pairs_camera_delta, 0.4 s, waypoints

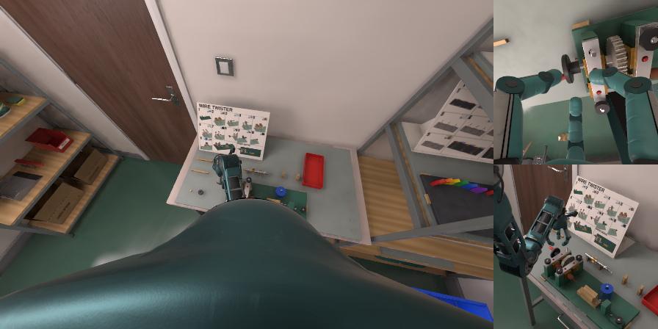R -104 61 832, 0 50 87, 57 71 -41, 39, tips 0 -28 152, 24 14 152, -24 14 152. Base. Camera 912, 0 -50 -87

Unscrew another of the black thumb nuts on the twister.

position x=+99 y=+0 z=+8 rotation rx=-0.1 ry=+11.3 rz=+19.2 grip=-1 thumb thumb_x=+0 thumb_y=+1 thumb_z=+0 index index_x=+0 index_y=+0 index_z=+0 middle middle_x=+0 middle_y=+0 middle_z=+0 | base forward=+0 left=+0 turn_left=+0.0
